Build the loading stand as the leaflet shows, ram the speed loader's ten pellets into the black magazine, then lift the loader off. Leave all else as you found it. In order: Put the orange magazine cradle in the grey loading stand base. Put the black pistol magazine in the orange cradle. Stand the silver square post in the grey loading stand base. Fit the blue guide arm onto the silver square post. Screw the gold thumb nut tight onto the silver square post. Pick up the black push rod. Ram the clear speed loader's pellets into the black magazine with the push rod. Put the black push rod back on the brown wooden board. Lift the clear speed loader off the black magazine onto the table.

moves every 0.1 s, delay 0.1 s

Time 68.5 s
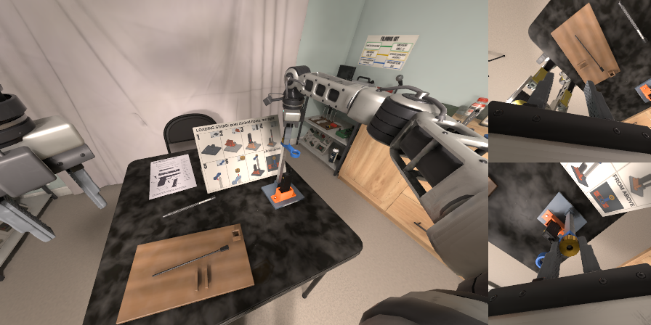C538 R539579386500600500527500596029e573531323 L440551284500600500555500583050e383512243

R499502501500558500500
R499502501500558500500
R499502501500557500500
R499502501500557500500
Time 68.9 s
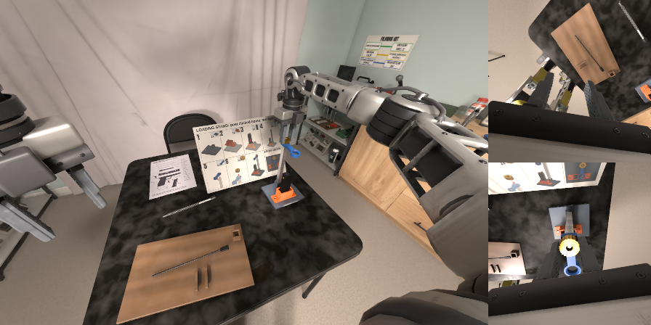C538 R539579386500600500591500541029e573531323 L440551284500600500555500583050e383512243

R499502501501558500500e500498501
R499502501500558500500
R500502501500557500500
R500502501500557500500
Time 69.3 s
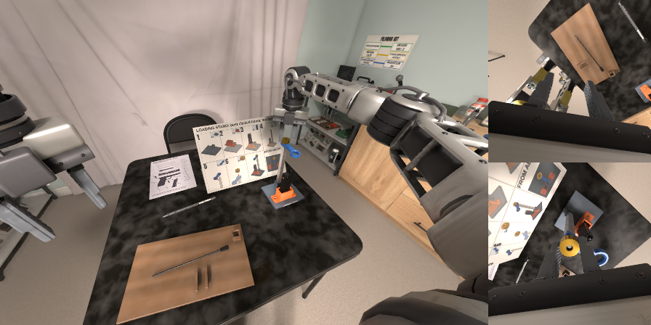C538 R539579386500600500589500455029e573531323 L440551284500600500555500583050e383512243

R500502501500558500500
R500502501500558500500
R500501501500557500500
R500501501500557500500
